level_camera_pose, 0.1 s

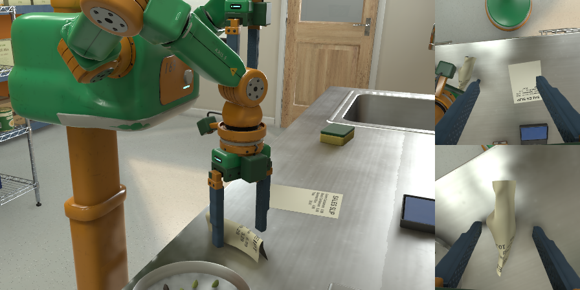R 38 351 610, 1 100 1, 83 -1 56, 72. L 45 150 758, 0 100 0, 40 0 92, 80. Camera 374, 0 33 95, 100 -1 0
R509588402501600501583499556072 L511537439500600500540500592080

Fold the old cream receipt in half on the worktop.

hold
